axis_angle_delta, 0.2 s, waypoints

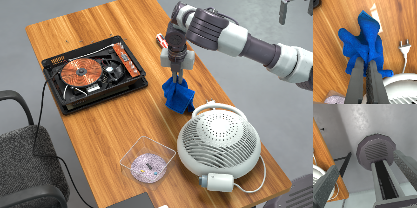R 371 69 1063, 0 0 -100, 0 -100 0, 104. L 433 486 868, 1 0 -100, -58 -82 0, 8. Camera -767 1029 2171, 64 -24 -73, -40 -92 -4

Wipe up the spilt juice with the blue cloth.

right position: 0.0 0.0 0.0; rotation: 0.24 -0.97 -0.04 0.1
left position: -2.7 4.5 0.1; rotation: 0.55 0.40 0.73 0.7; gripper: 0.4
